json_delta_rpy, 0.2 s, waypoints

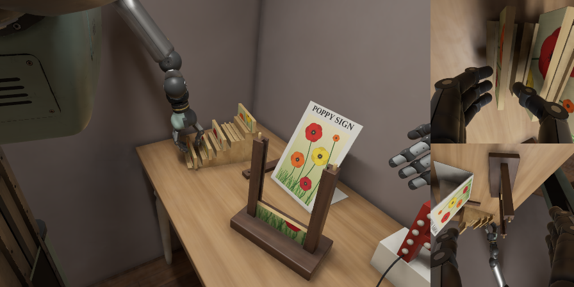R 626 -112 1130, -38 48 -79, -78 -62 0, 126, tips 0 -75 145, 23 74 147, 0 74 147, -23 74 147. L 337 474 844, 17 -1 -98, 98 -2 17, 28, tips 0 24 145, 23 -22 147, 0 -22 147, -23 -22 147. Base. Camera 173 -411 1399, 24 82 -53, 96 -28 0

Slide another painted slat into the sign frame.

{"right": {"position": {"x": -0.3, "y": 0.1, "z": 0.2}}, "left": {"position": {"x": -0.5, "y": -0.7, "z": -6.1}, "grip": 0.22, "thumb": {"thumb_x": 0.0, "thumb_y": -0.3, "thumb_z": -0.1}, "index": {"index_x": 0.0, "index_y": 0.6, "index_z": 0.0}, "middle": {"middle_x": 0.0, "middle_y": -0.1, "middle_z": 0.0}, "ring": {"ring_x": 0.0, "ring_y": -0.1, "ring_z": -0.1}}, "base": {"forward": -0.1, "left": 0.5, "turn_left": 0.0}}
